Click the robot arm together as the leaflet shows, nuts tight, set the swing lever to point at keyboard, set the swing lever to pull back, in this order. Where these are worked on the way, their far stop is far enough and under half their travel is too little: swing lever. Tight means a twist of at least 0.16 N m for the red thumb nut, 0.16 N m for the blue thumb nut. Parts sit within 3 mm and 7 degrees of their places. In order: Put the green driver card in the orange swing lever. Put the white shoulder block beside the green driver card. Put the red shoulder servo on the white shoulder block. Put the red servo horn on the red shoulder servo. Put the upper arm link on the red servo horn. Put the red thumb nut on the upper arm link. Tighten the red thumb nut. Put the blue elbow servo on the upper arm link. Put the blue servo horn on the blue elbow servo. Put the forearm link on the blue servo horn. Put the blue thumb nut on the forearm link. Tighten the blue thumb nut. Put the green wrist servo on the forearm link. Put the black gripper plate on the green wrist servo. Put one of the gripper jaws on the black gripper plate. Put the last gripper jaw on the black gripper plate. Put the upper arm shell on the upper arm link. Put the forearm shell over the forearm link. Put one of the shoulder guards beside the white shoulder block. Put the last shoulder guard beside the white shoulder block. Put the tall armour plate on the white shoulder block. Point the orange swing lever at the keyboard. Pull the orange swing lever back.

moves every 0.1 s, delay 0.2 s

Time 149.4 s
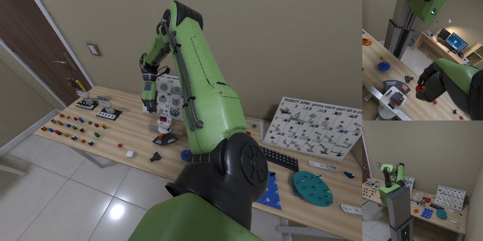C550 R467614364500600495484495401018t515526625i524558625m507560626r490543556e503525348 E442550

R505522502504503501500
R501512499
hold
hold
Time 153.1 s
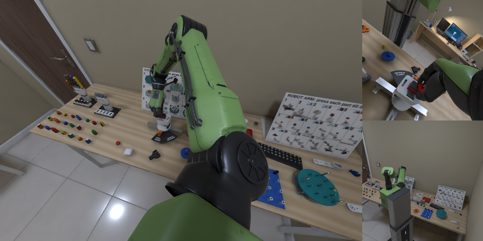C550 R471624367498600500477500403018t514525625i523558625m506558624r490543556e505529350 E442550

R500502500
R500500500e501497501
R500500500e501496501
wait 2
Rt501515496m500494498
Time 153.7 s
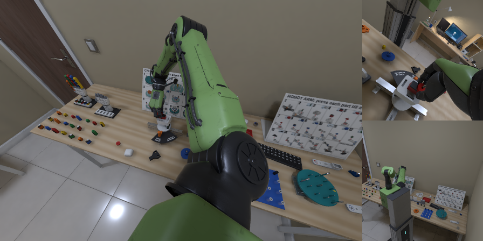C550 R471625366498600500477500403018t514526625i523559625m506559625r490543556e505529350 E442550

Rt500507499i500497500m500497500
Rt500499500i500501500m500501500
Rt500498500i500502500m500502500
R500501500t500497500i500503500m500503500
Rt500497500i500504500m500504500
Rt500495500i500509500m500509500r500499503
Rt501499499i500508500m500508500r500499505
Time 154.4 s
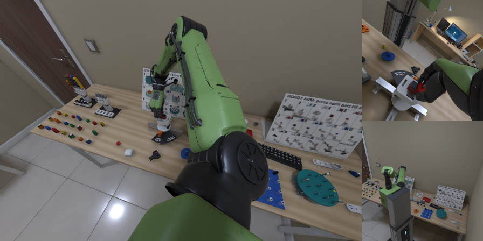C550 R471625366498600500477499403024t514522625i524561625m507562625r490543556e505529350 E442550

Rt501501499i500506500r500499505
Rr500499506
Rt500501500r500499505
R500493500499500499500t500501500r500499504
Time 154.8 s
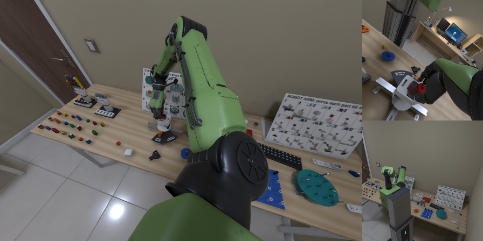C550 R471625366498600500477499403034t515521624i524570625m507570625r490542561e505529350 E442550

R499482500496501498500
R499470501494501496500
R499463501493501495500
R499471501495500495500
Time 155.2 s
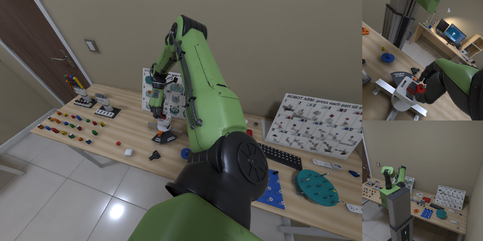C550 R471621366500600496476496403034t515522624i524571625m507571625r490540566e505527349 E442550

R500486500
R501498499499500499500
hold
hold
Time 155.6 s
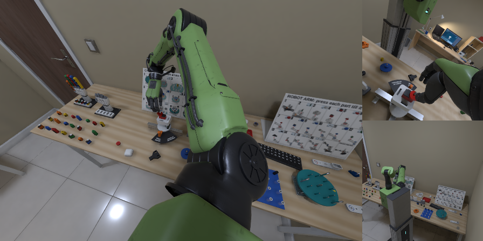C550 R471611367505599490476492403034t515522624i524571625m507571625r490540566e504525349 E442550

hold
hold
hold
hold
R500499500
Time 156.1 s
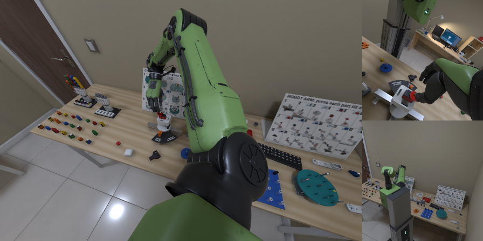C550 R471611366505599490475492403034t515522624i524571625m507571625r490540566e504526348 E442550

R500494499e500493500
R500487499e500486500
R500483499e500482500
R500486499e500486500
R500493500
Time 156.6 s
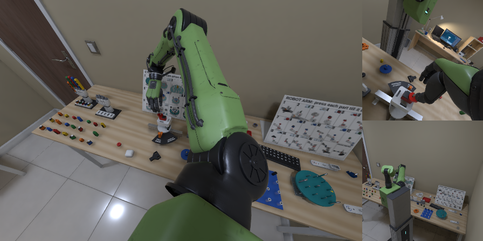C550 R471611366505599490475492403034t515522624i524571625m507571625r490540566e504526348 E442550

hold
hold
hold
hold
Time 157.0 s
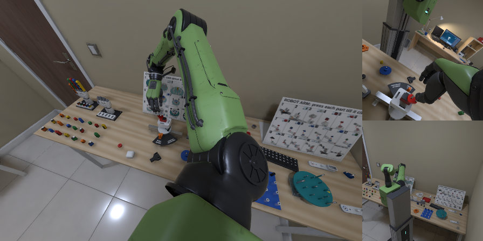C550 R471611366505599490475492403034t515522624i524571625m507571625r490540566e504526348 E442550

B499500499
B496500492
B489500479
B481501463
R505499499 B473501450
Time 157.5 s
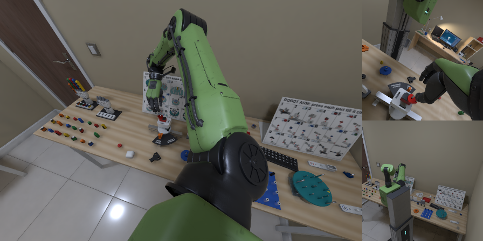C550 R471611366505599490475492403034t515522624i524571625m507571625r490540566e507525348 E442550

B468502439
B464502431
B461503425
R500499499 B459503424
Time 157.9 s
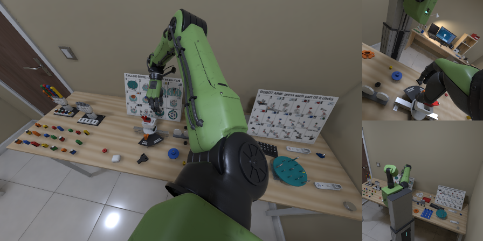C550 R471611366505599490475491403034t515522624i524571625m507571625r490540566e509526347 E442550

R501499499 B459503425
B461503429
B465502435
B471502445
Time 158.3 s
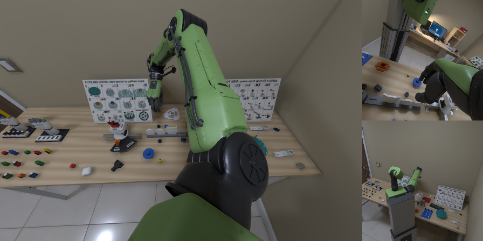C550 R471611367505599490475491403034t515522624i524571625m507571625r490540566e509526347 E442550

B477501456
R497500500 B483501469
R497500500 B491500484
R497500499 B497500494
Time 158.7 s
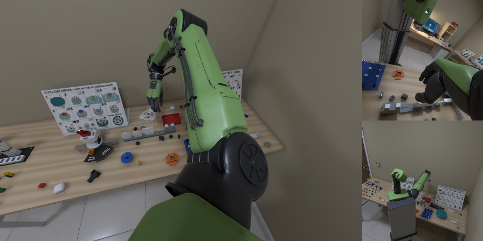C550 R471611367505599490475491403034t515522624i524571625m507571625r490540566e506526348 E442550

B501500496
B501500495
hold
hold
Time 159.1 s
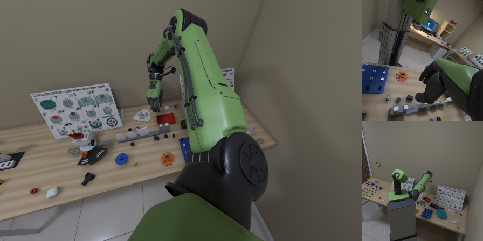C550 R471611366505599490475492403034t515522624i524571625m507571625r490540566e505526348 E442550

hold
hold
hold
hold
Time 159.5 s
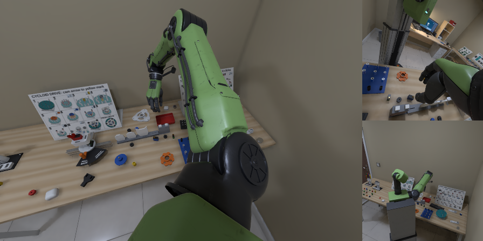C550 R471611366505599490475491403034t515522624i524571625m507571625r490540566e504526349 E442550

hold
R506503509502508500500t500497500i500504500m500504500
R511507519504515499500t500495500i500506500m500506500
R515509524504519499500
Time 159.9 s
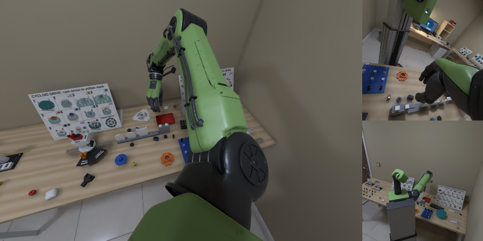C550 R471611367505599490475492404034t515522624i524571625m507571625r490540566e506526349 E442550

R515509523504519500500i500502500
R515509522504519500500
R516509522503519499500
R517509522503519499500
